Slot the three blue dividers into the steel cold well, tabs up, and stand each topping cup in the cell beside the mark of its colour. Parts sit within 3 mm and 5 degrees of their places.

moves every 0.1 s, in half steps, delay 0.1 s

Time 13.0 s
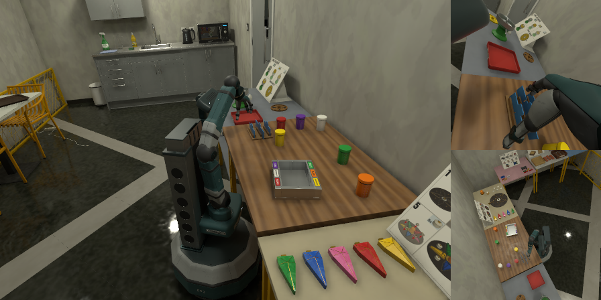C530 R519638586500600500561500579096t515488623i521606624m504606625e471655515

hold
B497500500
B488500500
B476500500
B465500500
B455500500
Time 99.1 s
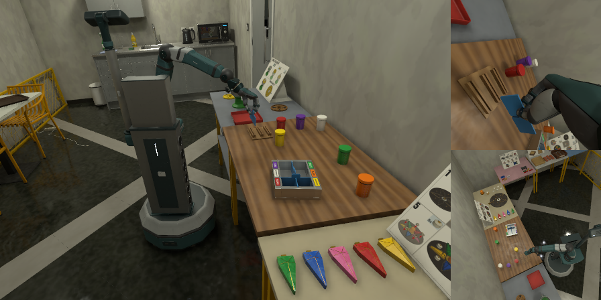C530 R531634579510589455598500520000t515538624i521551626m505552625e419558619

B448499511
B445499512
B443499513
B440499513
B438499514
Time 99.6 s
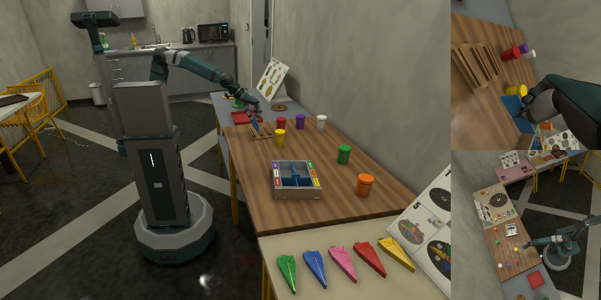C530 R531634556512589456597500525000t515538624i521551626m505552625e418558590

B436499514
B434499515
B432499516
B430499516
B429499516
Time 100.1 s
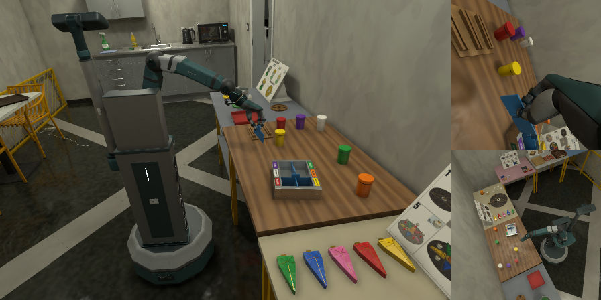C530 R533634529514589456595500531000t515538624i521551626m505552625e418558555

B428499517
B427499518
B426499518
B425499518
B424499518
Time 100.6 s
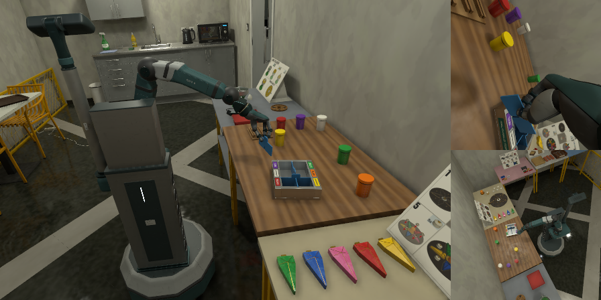C530 R538634495517589457593500537000t515538624i521551626m505552625e420558517

B423499518
B423499518
B423498519
B424498519
B424499516
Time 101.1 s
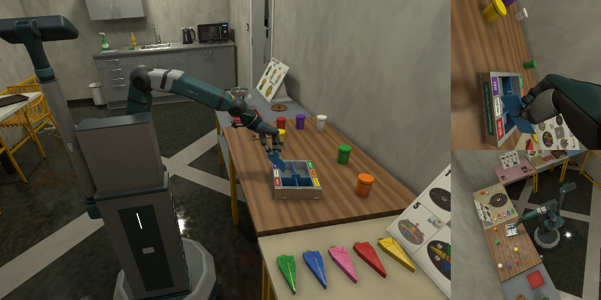C530 R543634467520589459590500544000t515538624i521551626m505552625e426558477

B424499516
B424498518
B425498518
B426499516
B427499516
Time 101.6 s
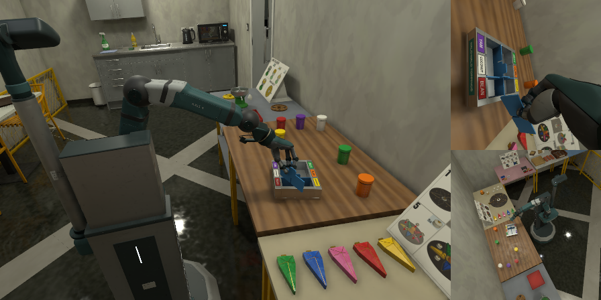C530 R552634436523589460587500549000t515538624i521551626m505552625e434558439

B429499517
Rt502509497 B430499517
B431499516
B433499516
B435499515
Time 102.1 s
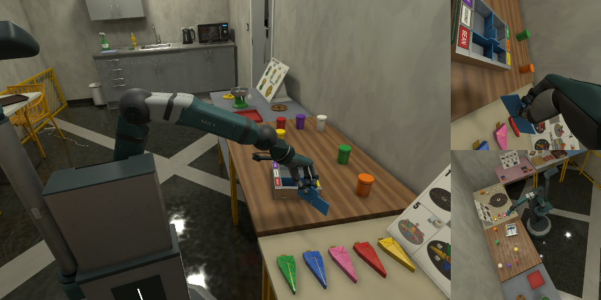C530 R561634408525589462584500555000t516538624i521551626m505552625e443558404

B437499515
B439499514
B441499513
B444499513
B446499512
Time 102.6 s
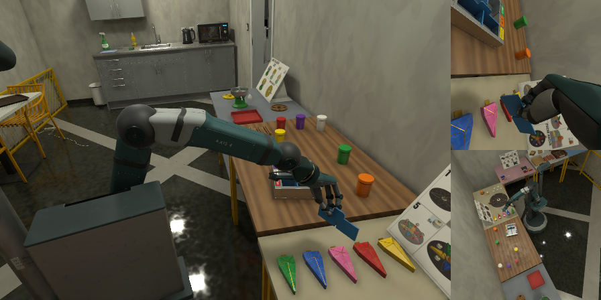C530 R571634384527589463581500559000t516538624i521551626m505552625e453558374

B449499511
B452499511
B455499510
B457499509
B460499508
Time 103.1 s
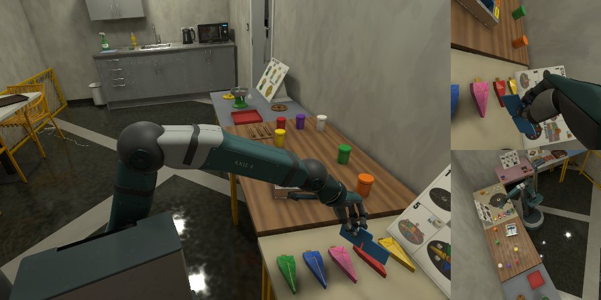C530 R580634366529589464578500563000t516538624i521551626m505552625e462558351

B464500507
B467500506
B470500507
B474500507
B477500506
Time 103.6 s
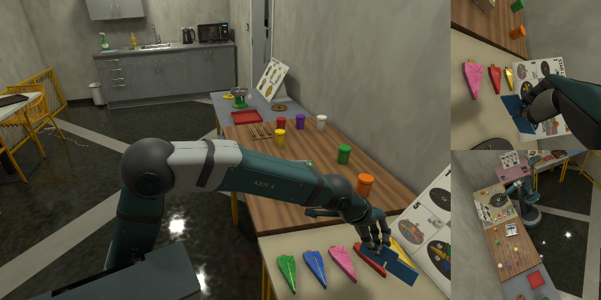C530 R587634353530589465576500565000t516538624i521551626m505552625e469558336

B481500505
B484500504
B488500504
B491500504
B495500502
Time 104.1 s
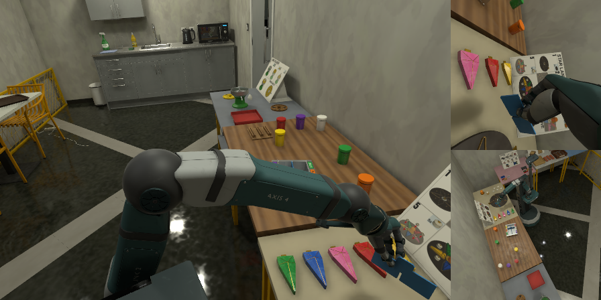C530 R590634347530589466575500566000t516538624i521551626m505552625e472558329

hold
hold
B500500500
B494500500
B482500500
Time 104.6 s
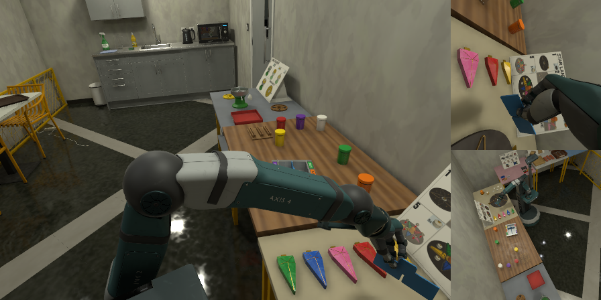C530 R590634346530589465575500566000t516538624i521551626m505552625e473558328

B472500500
B472500498
B483500498
hold
hold
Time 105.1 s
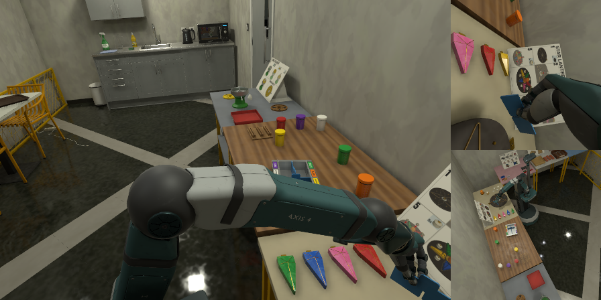C530 R595634336530589466575500566000t516538624i521551626m505552625e477558318

hold
hold
R495500522500496500500 B500500500
R489500548500490500500
R482500570500486498500
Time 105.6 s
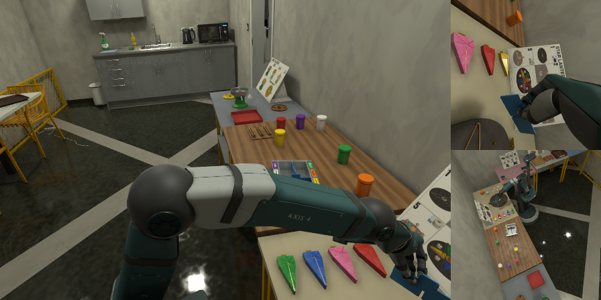C530 R594634341531589467573500568000t516538624i521551626m505552625e477558319

R476500582501484498500
R474500590502482500500
R475500592500482500500
R475502594500482500500
R475502596502482500500
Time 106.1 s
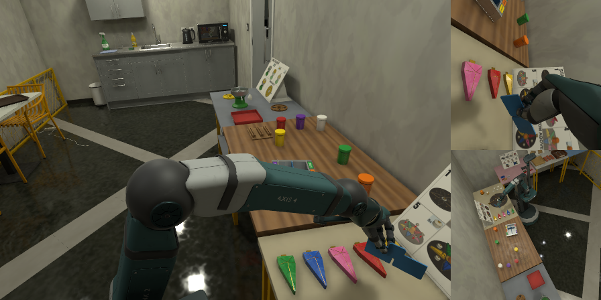C530 R588634364537589472561499579000t516538624i521551626m505552625e475558323

R474502597502482500500
R473500595502482500500
R473500595502482500500
R473502595502482500500
R475502594502484500500
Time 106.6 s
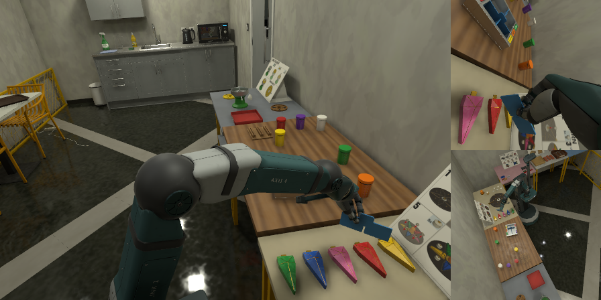C530 R582635387541589479549498587000t516538624i521551626m505552625e477559330

R475500594502484500500
R475500592501484498500
R475502592501484498500
R475500592502486500500
R475500592502486500500
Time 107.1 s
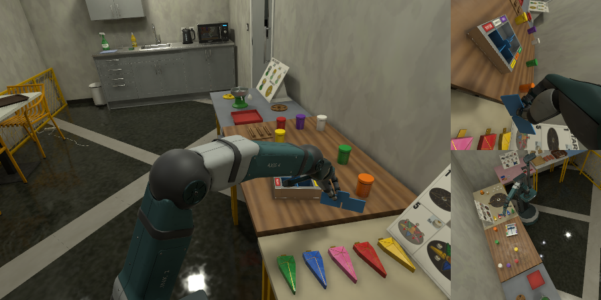C530 R577635411545588486535497594000t516538624i521551626m505552625e480563338

R475502592501486498500
R473502593501486498500
R473502593502486500500
R472500591502488500500
R473500593502488500500
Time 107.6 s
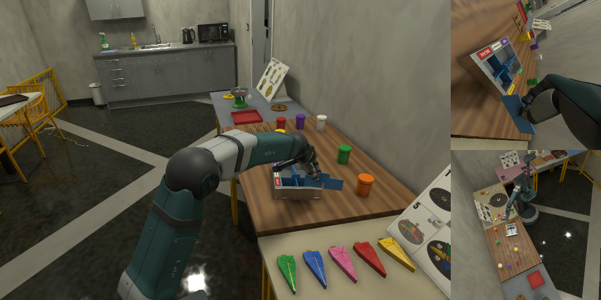C530 R570635436546588493522496597000t516538624i521551626m505552625e484569350

R473502595502488500500
R473502593501488498500
R474502590503488497500
R474502590504488499500
R475504592502490500500
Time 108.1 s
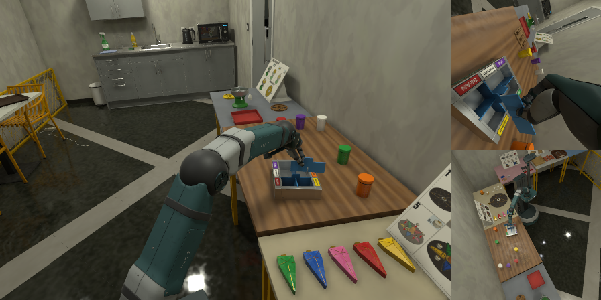C530 R564636461547588500511494599000t516538624i521551626m505552625e487580363

R475518586502490500500
R476532573502492500500
R485542543502494500500
R493542516
R497526503
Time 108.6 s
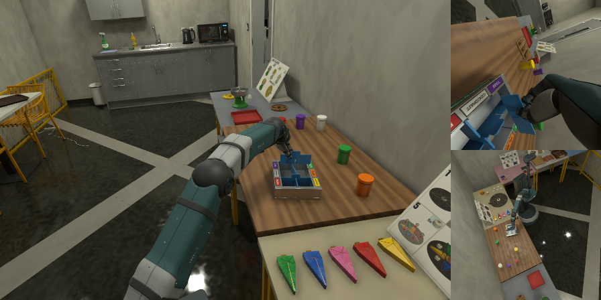C530 R559644478547588503504494600000t516538624i521551626m505552625e489591373

R498508500502500500500
Rt500508498
hold
hold
R498502499500498498500
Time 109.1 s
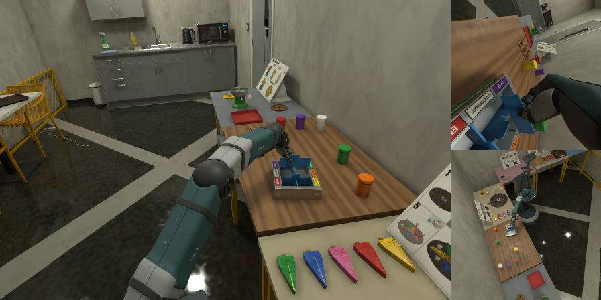C530 R559645478547588504504493600000t516538624i521551626m505552625e488591373

R497502497
R497502497
R497504497501498498500
R498504499
R498502500
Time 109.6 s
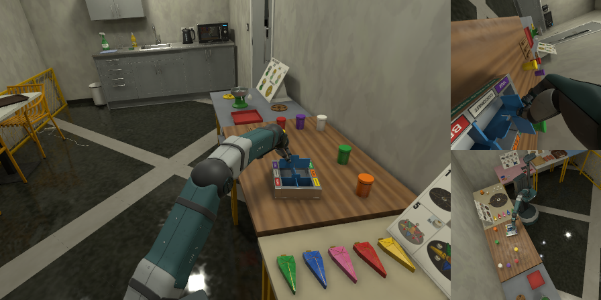C530 R558646478549587505503493600000t516538624i521551626m505552625e488589372

hold
hold
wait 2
R500502498500502502500
R500506498
R500508498499502502500
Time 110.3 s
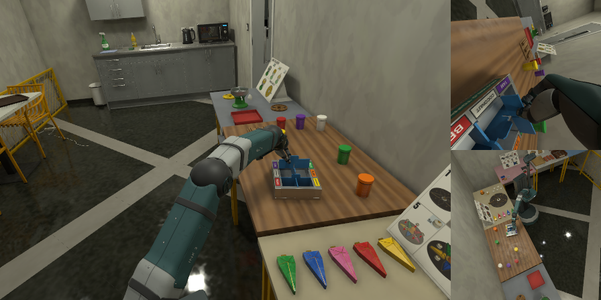C530 R558647478548587505504492600000t516538624i521551626m505552625e488589372

R500510500
R502510500500500500500
R502510500
R500512500
R498512500
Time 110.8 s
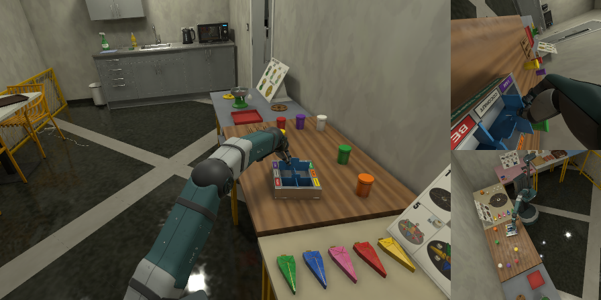C530 R558649478548588504504493600000t515538624i521551626m505552625e488590373

R498514499t503509497
R496514499
R496518501
R496520501
R498522500
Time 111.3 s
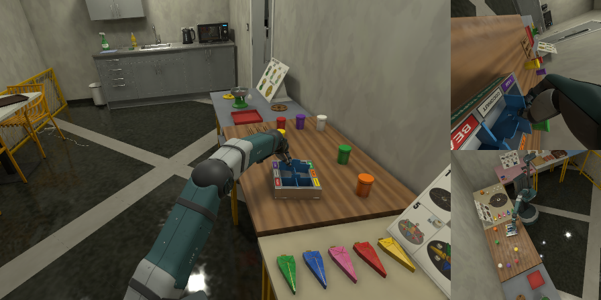C530 R558651478548587505504492600000t514538624i521552626m505552625e488590373

R498522500
R498522500
R500520500
hold
hold
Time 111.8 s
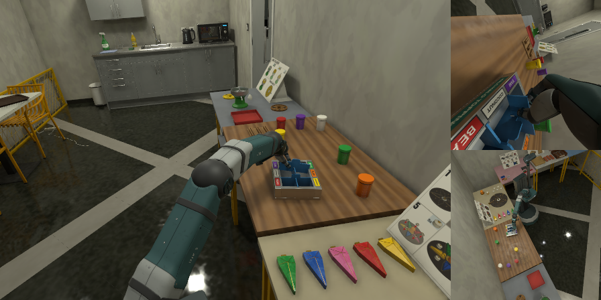C530 R558652478548587505504492600000t514539624i521552626m505552625e488591373

Rt505508497
hold
hold
R500510500
R498504500
R498498500
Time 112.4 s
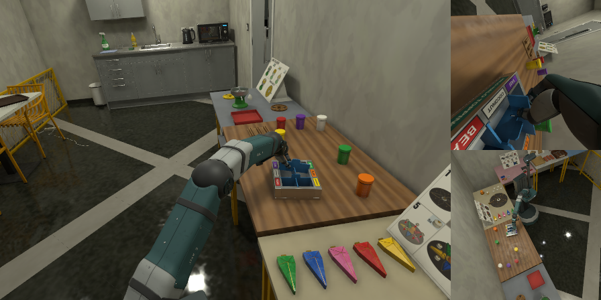C530 R558653478548587505504492600000t515538623i521552626m505552625e488591373

R498490500
R498484500
R498480500
R500480500
R500482500
